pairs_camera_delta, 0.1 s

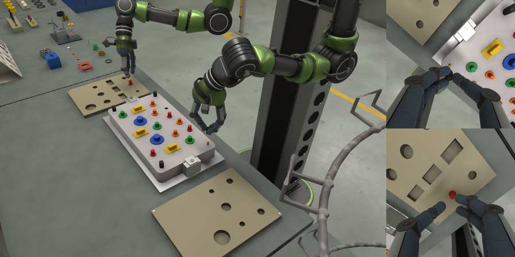R -255 -224 1228, 0 77 64, 9 -63 77, 16, tips 0 -17 146, 12 16 146, -12 16 146. L 42 -5 889, 0 77 63, -96 -17 21, 2, tips 0 10 145, 12 -9 147, -12 -9 146. Base. Camera 668, 0 -77 -64

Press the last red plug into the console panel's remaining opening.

R: position x=+0 y=+19 z=+17 rotation rx=+0.0 ry=-0.1 rz=+0.1 grip=+1 thumb thumb_x=+0 thumb_y=+0 thumb_z=+0 index index_x=+0 index_y=+1 index_z=+0 middle middle_x=+0 middle_y=+0 middle_z=+0 | L: position x=+0 y=+15 z=+12 rotation rx=+0.0 ry=+0.0 rz=+0.0 grip=-2 thumb thumb_x=+0 thumb_y=-3 thumb_z=-1 index index_x=+0 index_y=+3 index_z=-1 middle middle_x=+0 middle_y=+2 middle_z=-1 | base forward=+0 left=+0 turn_left=+0.0
